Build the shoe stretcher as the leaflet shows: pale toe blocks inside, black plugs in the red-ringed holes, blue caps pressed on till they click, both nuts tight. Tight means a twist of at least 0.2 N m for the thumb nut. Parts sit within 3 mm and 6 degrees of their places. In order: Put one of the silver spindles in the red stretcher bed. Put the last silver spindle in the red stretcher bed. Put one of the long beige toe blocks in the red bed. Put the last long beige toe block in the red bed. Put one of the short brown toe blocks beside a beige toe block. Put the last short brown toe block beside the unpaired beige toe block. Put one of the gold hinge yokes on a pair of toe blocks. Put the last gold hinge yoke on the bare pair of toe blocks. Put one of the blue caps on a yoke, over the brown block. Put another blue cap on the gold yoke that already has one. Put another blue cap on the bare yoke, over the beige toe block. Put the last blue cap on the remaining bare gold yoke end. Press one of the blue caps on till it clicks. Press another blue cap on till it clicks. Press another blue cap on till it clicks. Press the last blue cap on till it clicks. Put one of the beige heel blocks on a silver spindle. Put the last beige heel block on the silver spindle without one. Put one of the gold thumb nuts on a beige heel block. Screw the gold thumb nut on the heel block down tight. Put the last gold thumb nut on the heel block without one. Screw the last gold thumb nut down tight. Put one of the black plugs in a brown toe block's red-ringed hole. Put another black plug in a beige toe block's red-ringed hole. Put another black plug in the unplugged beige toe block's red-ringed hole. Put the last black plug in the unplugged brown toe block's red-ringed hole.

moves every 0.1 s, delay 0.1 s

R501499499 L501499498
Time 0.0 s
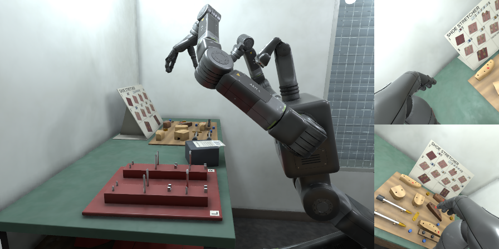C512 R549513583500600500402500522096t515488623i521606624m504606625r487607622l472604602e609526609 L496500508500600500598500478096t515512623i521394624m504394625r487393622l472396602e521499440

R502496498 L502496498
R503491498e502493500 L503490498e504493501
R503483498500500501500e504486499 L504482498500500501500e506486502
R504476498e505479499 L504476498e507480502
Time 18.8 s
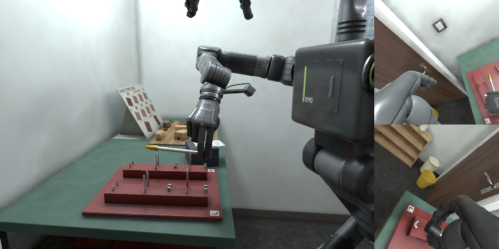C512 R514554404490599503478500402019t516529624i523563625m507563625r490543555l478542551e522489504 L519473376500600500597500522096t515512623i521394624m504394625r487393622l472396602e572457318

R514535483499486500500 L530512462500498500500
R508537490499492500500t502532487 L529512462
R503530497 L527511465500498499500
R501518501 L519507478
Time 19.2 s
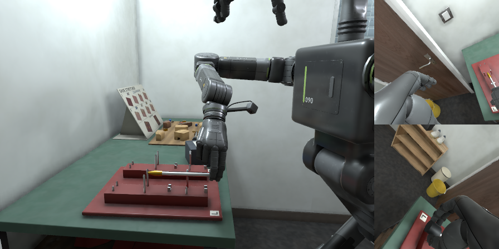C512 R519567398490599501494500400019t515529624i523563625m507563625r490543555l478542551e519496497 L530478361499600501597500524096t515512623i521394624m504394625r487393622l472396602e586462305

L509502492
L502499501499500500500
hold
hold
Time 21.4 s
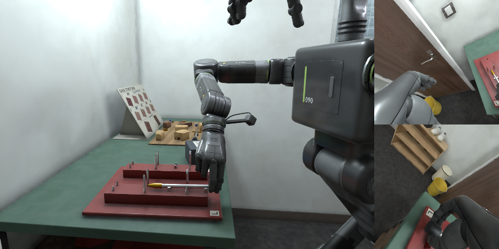C512 R519574399491600501492500400019t515529624i523563625m507564626r490543555l478542551e519503497 L534479357500600500597500526096t515512623i521394624m504394625r487393622l472396602e591466301

R501501501
R501501501
hold
hold
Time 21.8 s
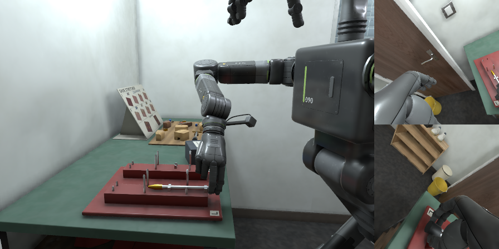C512 R519575399491600501492500400019t515529624i525563625m507563625r490543555l478542551e519503497 L534479357500600500597500526096t515512623i521394624m504394625r487393622l472396602e591466301

hold
hold
hold
R500498503
hold
hold
R501499502
Rt505532487m499483492
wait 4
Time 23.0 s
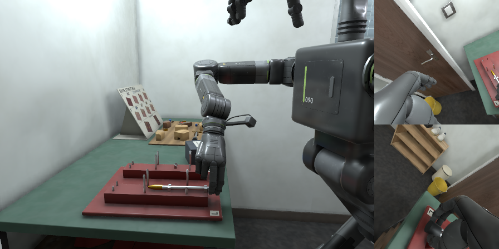C512 R519575399491600501492500400020t515529624i525563625m507564625r490543555l478542551e519504497 L534479357500600500597500526096t515512623i521394624m504394625r487393622l472396602e591466301

Rt503520494i497489497m499489496
Rt500504499i499498499m500498499
Rt500499500i500501500m500501500
R500499502500500499500t500499500i501501500m500501500
Rt500498500i500501500m500501500
R501499502500500500500t500498500i500502500m500502500
Rt500493500i500507499m500507499r500498502l500499502
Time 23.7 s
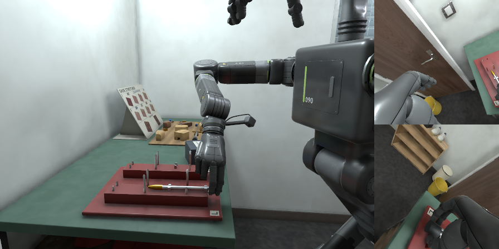C512 R519575399492600501493500400024t515527624i525566626m508566626r490543555l478542551e519503497 L534479357500600500597500526096t515512623i521394624m504394625r487393622l472396602e591466301

Rt500494500i499509499m499508499r500499504l500499503
Rt500496500i499506499m499505499r500498507l501498506
Ri499502500m499501500l501499503
R500493501
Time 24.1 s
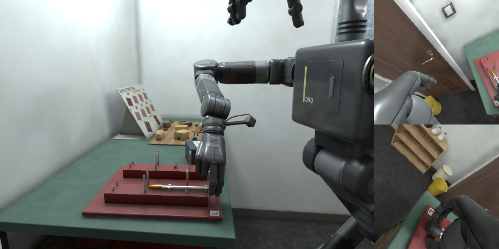C512 R519575399491600501492500400038t515521624i524574625m507574625r490541560l478541554e519503497 L534479357500600500597500526096t515512623i521394624m504394625r487393622l472396602e591466301

R500479501r500500502l500500502
R500463503500499501500r500500502
R500452508500498501500r500500502
R500453519500494500500r500500502l500500502
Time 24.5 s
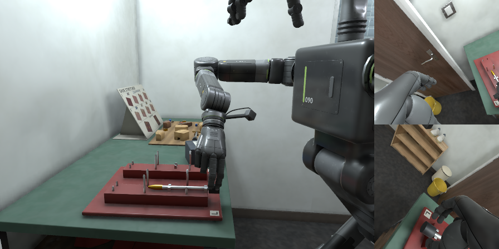C512 R519568399491600501493500400038t515521624i524573625m507573625r490540564l478540557e520499499 L534479357500600500597500526096t515512623i521394624m504394625r487393622l472396602e591466301

R499467537500489499500r500500502
R498483552500484499500
R497495561500482499500l501499501
R497500562500481498500e526514551
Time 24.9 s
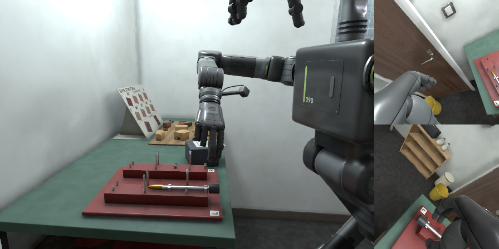C512 R518555411491600500506500400038t515521624i524573625m507573625r490540566l478540559e524493512 L534479356500600501597500526096t515512623i521394624m504394625r487393622l472396602e591466301

R497503562500481498500e527513544
R497503560501481498500
R497503560501481498500
R497503561501481498500
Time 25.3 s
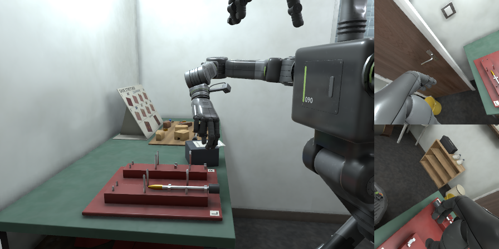C512 R516555435493600497531500405038t515521624i524573625m507573625r490540566l479539560e535498531 L534479357500600500597500526096t515512623i521394624m504394625r487393622l472396602e592466301

R497504562501481499500
R496504562501481499500e523503522
R496504561502481499500e519500517
R496503561502481499500e516500513
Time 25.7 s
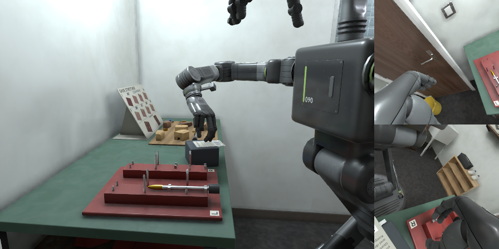C512 R515557459494600496554500416038t515521624i524573625m507573625r490540566l479539560e545501542 L534479357500600500597500526096t515512623i521394624m504394625r487393622l472396602e591466301

R497503560502481499500e516501512
R497503561502481498500e514501510
R497504561502481498500e510500507
R496504561502481499500
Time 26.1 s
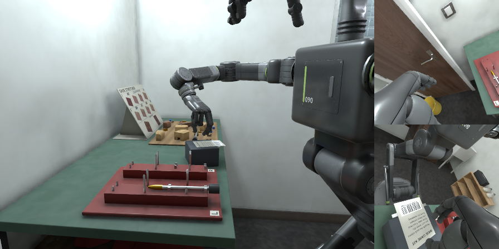C512 R513557483496600496574500432038t515521624i524573625m507573625r490540566l479539560e552501547 L534479357500600500597500526096t515512623i521394624m504394625r487393622l472396602e592466301

R496503561502481499500
R496503561503481499500
R497503561503481499500
R497504561503481499500
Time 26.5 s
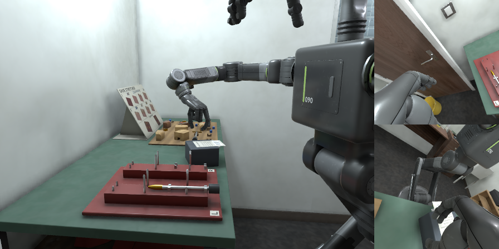C512 R512559506498600496588500453038t515521624i524573625m507573625r490540566l479539560e556502550 L534479357500600500597500526096t515512623i521394624m504394625r487393622l472396602e591466301

R497505561502481499500e503499502
R497510559502482500500e501499501
R497518555503483500500e500501500
R498525545503486500500
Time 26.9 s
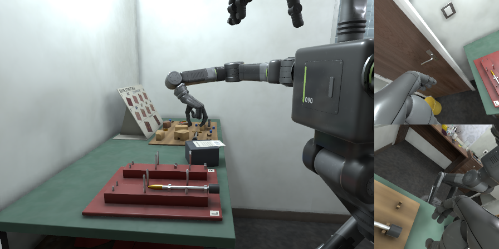C512 R510561530499600497597500477038t515521624i524573625m507573625r490540566l479539560e557502551 L534479357500600500597500526096t515512623i521394624m504394625r487393622l472396602e591466301

R499529529503491500500
R500525514502496500500
R501515504
R500505500501499500500
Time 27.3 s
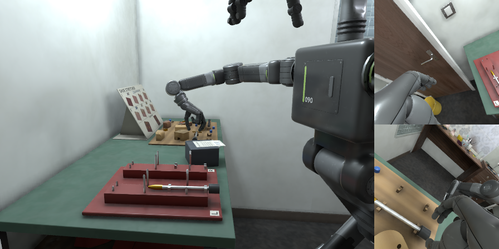C512 R509571543500600499599500490038t515521624i524573625m507573625r490540566l479539560e556504550 L534479357500600500597500526096t515512623i521394624m504394625r487393622l472396602e591466301

hold
hold
hold
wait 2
R500498498
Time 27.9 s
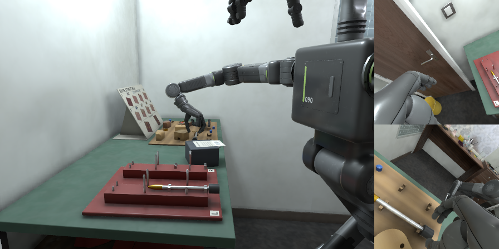C512 R509573543500600500600500491038t515521624i524573625m507573625r490540566l479539560e556505550 L534479357500600500597500526096t515512623i521394624m504394625r487393622l472396602e591466301

hold
hold
hold
R502507497
R504514496500501499500
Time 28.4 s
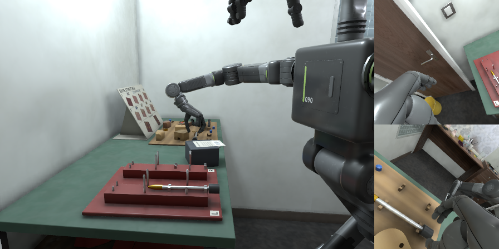C512 R509573543500600500600500491038t515521624i524573625m507573625r490540566l479539560e556505550 L534479357500600500597500526096t515512623i521394624m504394625r487393622l472396602e591466301

R503519496
R502519498
R501517499
R501512500
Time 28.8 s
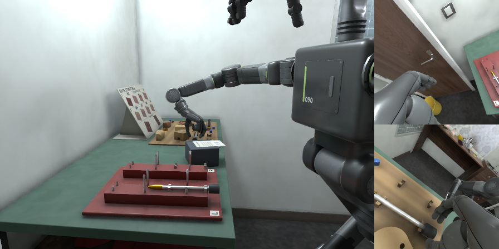C512 R510579542501600500599499490038t515521624i524573625m507573625r490540566l479539560e555507549 L534479357500600500597500526096t515512623i521394624m504394625r487393622l472396602e591466301

R500506500
hold
hold
hold
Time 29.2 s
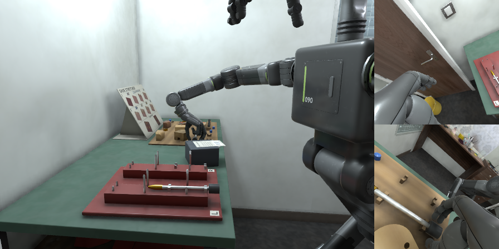C512 R510583542501600500599499490038t515521624i524573625m507573625r490540566l479539560e554508549 L534479357500600500597500526096t515512623i521394624m504394625r487393622l472396602e591466301

Rt500504500i500496500m500495500
hold
Rt500504500m500495500
Rt500503500i500496500m500495500
Rt500503500m500495500
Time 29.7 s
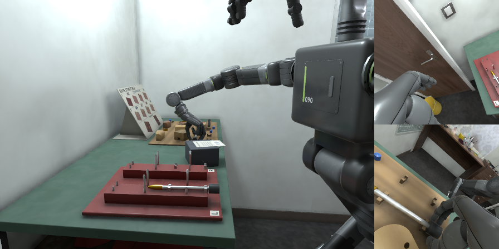C512 R510583542500600500599499490029t515525624i524570625m507568625r490540566l479539560e554508549 L534479357500600500597500526096t515512623i521394624m504394625r487393622l472396602e591466301

Rt500503500i500496500m500495500
Rt500503500i500496500m500498500
Rt500499500m500500499
Ri500496500
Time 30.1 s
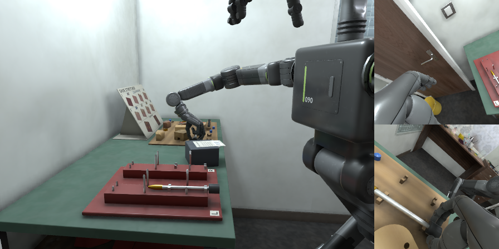C512 R510583542500600500599499490023t515526624i524565625m507565626r490540566l479539560e554508549 L534479357500600500597500526096t515512623i521394624m504394625r487393622l472396602e591466301

R500498499t500506499i499498500m500496499
R500497499t502521494i499493498m499490497r500500497l500500498
R500495499t503533488i498487495m499485494
R501491499t504534486i498485494m499483492r500500497l501500497
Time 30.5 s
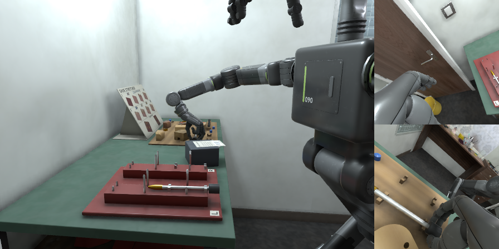C512 R510583542500600500599499490021t515528624i524564625m506563625r490540565l479539559e554508549 L534479357500600500597500526096t515512623i521394624m504394625r487393622l472396602e591466301

R501488499i498484494m499482492r500500497
R501480499r500500497l501501497
R501470499r500500497
R501460498500499500500r500500497l500500498
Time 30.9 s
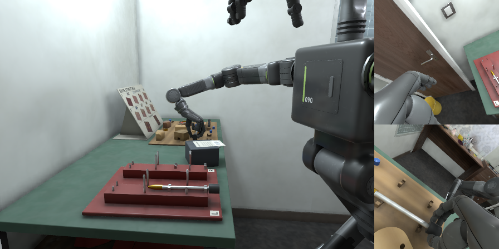C512 R510577542501600500599499490019t515529624i524563625m506563625r490540561l479540555e555507549 L534479357500600500597500526096t515512623i521394624m504394625r487393622l472396602e591466301

R501457495500498500500t503533486r500500497l500500498e506483504
R501456492501497500500e502476502
R502461481501492500500e499472499 Le500500500
R503466467501486500500i497484494r500501498l500501498e495473495 Le500500500
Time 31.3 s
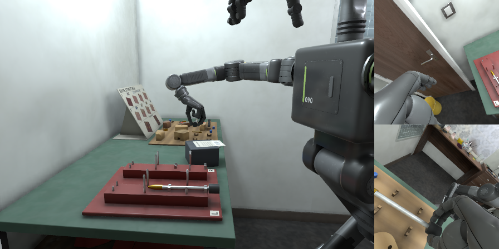C512 R510561540500600500600500493019t515529624i524563625m506563625r491540558l479540553e558500551 L534479357500600500597500526096t515512623i521394624m504394625r487393622l472396602e591466301

R504477457501482500500e490479492
R505487454502481500500e487486490
R505495454502480500500r499502499l500501499
R505498454501479500500
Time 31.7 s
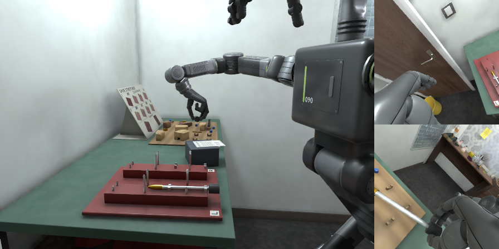C512 R512553524499600502598501518019t515529624i523563625m506563625r491541557l479541551e555492549 L534479357500600500597500526096t515512623i521394624m504394625r487393622l472396602e591466301

R505499455501480500500
R505499455501481500500
R504499455501481500500e476493478
R504499454501480500500e475491475
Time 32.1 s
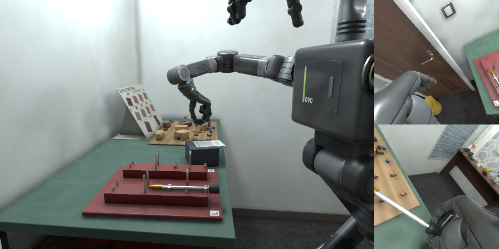C512 R514553506498600503590500544019t515529624i523563625m506563625r490542556l478542551e547490543 L534479357500600500597500526096t515512623i521394624m504394625r487393622l472396602e591466301

R505499454501480501500e474491471
R505499454501480501500e475492470
R505499455500480501500e476492468
R505499455500480501500e477485463
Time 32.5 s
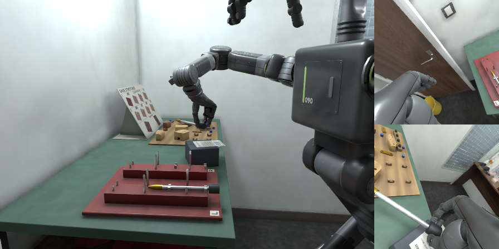C512 R515553488496600504574500567019t515529624i523563625m506563625r490542556l478542551e537486532 L534479357500600500597500526096t515512623i521394624m504394625r487393622l472396602e591466301

R505499455500480501500e478484459
R505499455501480501500e479488457
R506499455501480501500e481494458
R505499455500480502500e483497457
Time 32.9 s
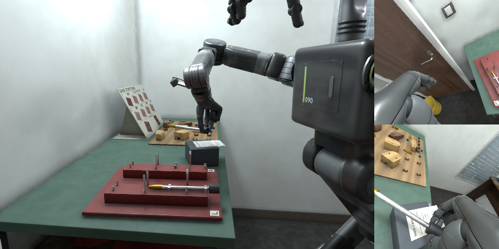C512 R517554470494600504553500585019t515529624i523563625m506563625r490542556l478542551e528481516 L534479357500600500597500526096t515512623i521394624m504394625r487393622l472396602e591466301

R505499456500480502500e486496457
R505500456500480501500e489492454
R506502456500480501500e493487450
R505504456500481502500e495491450
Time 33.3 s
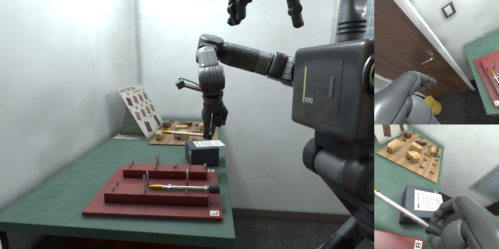C512 R519554452492600503528500596019t515529624i523563625m506563625r490542556l478542551e522480498 L534479357500600500597500526096t515512623i521394624m504394625r487393622l472396602e591466301

R505517462500483502500e494505457
R504531471499486501500e493519466
R502536484499492501500e493526479
R501532495e495526488
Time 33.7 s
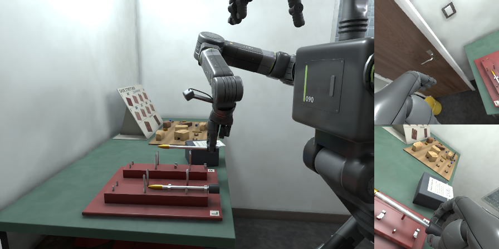C512 R521562438490599501507500600019t515529624i523563625m506563625r490542556l478542551e520481481 L534479356500600500597500526096t515512623i521394624m504394625r487393622l472396602e592466301

R501520500
hold
hold
hold
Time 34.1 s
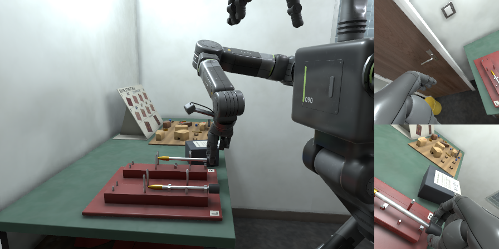C512 R521570437489599500506500600019t515529624i523563625m506563625r490542556l478542551e519488478 L534479357500600500597500526096t515512623i521394624m504394625r487393622l472396602e591466301

Rt502533486r500501500
hold
R500499502
R500499503
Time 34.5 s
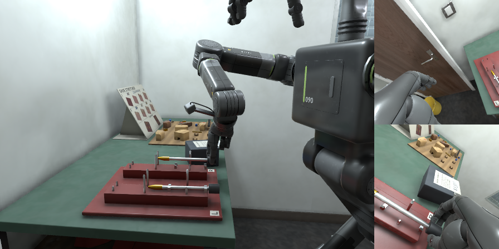C512 R521570437489599500506500600019t515529624i523563625m506563625r490543556l478542551e519488478 L534479357500600500597500526096t515512623i521394624m504394625r487393622l472396602e591466301

hold
R501499503
hold
hold
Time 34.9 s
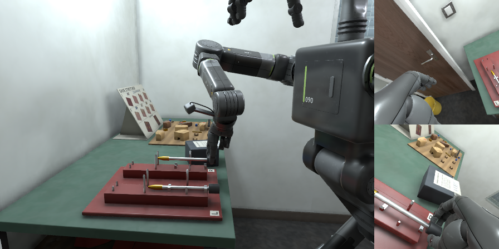C512 R521570438489599500506500600019t515529624i523563625m506563625r490543556l478542551e519488478 L534479357500600500597500526096t515512623i521394624m504394625r487393622l472396602e591466301

hold
R501499501500499500500
R502500501500499499500
R502502502500499498500
R502504502
R501505501
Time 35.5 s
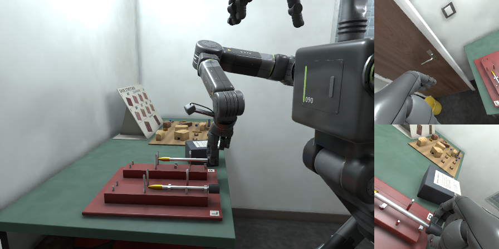C512 R521570438491600500505500600019t515529624i523563625m506563625r490543556l478542551e519488479 L534479357500600500597500526096t515512623i521394624m504394625r487393622l472396602e591466301

R501505501
R501504501
R501503501
R501503501
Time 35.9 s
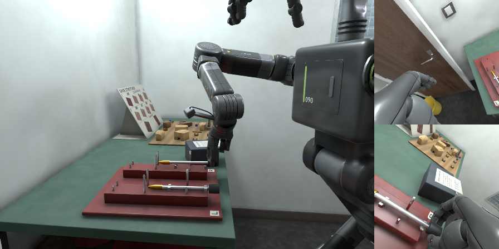C512 R521573438491600500505500600019t515529624i523563625m506563625r490543556l478542551e518490478 L534479357500600500597500526096t515512623i521394624m504394625r487393622l472396602e591466301

R501502501
R501502501
R500502501
R500502501
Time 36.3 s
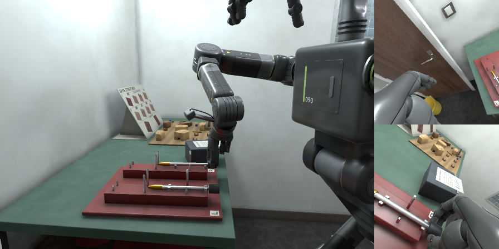C512 R521574438491600500505500600019t515529624i523563625m506563625r490543556l478542551e518491478 L534479357500600500597500526096t515512623i521394624m504394625r487393622l472396602e591466301

R501502501
R501502501
Rt503532487m499482491
hold
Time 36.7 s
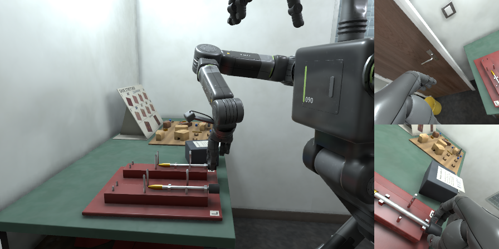C512 R521575438491600500505500600019t515529624i523563625m506563625r490543556l478542551e518492478 L534479357500600500597500526096t515512623i521394624m504394625r487393622l472396602e591466301

hold
Rt501522493i499490497m499488495
Rt500505499i500498499m500497499
Rt500499500i500501500m500501500
Rt500499500i500502500m500502500
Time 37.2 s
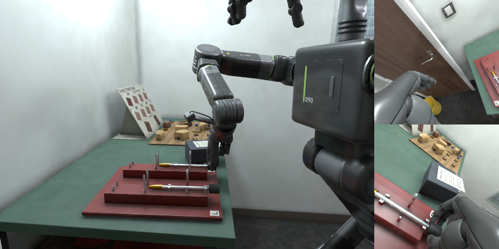C512 R521575438491600500505500600021t515527624i524564625m506563625r490543556l478542551e518492478 L534479357500600500597500526096t515512623i521394624m504394625r487393622l472396602e591466301

Rt500499500i500502500m500502500
Rt500498500i500502500m500502500
Rt500494499i500506500m500507500r500499502l500499501
Rt500489500i500512500m500512500r500500504l500498505
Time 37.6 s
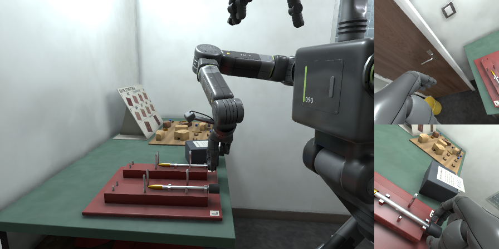C512 R521575438491600500505500600026t515525624i524567625m506566625r490543556l478542551e518492478 L534479357500600500597500526096t515512623i521394624m504394625r487393622l472396602e591466301

Rt500487500i500515500m500515500r500499504l500499504
Rr500497504l501498504
Rr500498504l501499504
Rr500499505l501499504
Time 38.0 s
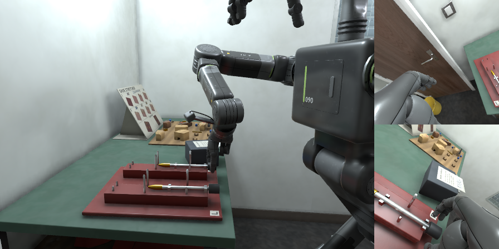C512 R521575438491600500505500600054t515512624i524582625m506582625r490540561l478539556e518492478 L534479357500600500597500526096t515512623i521394624m504394625r487393622l472396602e591466301

hold
hold
R501495501r500500501l500500501
R501481501
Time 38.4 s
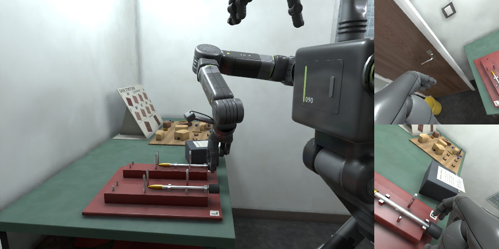C512 R521575438491600500505500600056t515511624i524582625m506582625r490540565l479539559e518492478 L534479357500600500597500526096t515512623i521394624m504394625r487393622l472396602e591466301

R500465502
R500453506500503500500e506469512
R501454511500508499500
R501467519500514499500
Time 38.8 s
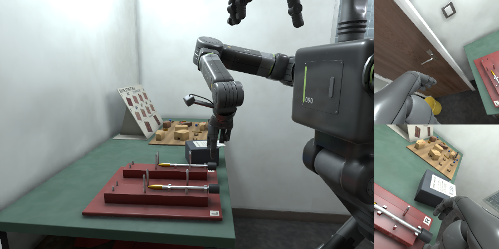C512 R521561439491600500507500600056t515511624i524582625m506582625r490540566l479539560e519484481 L534479357500600500597500526096t515512623i521394624m504394625r487393622l472396602e591466301

R501482524499518500500
R500492527499520500500
R500496527499521500500
R500499527500521499500
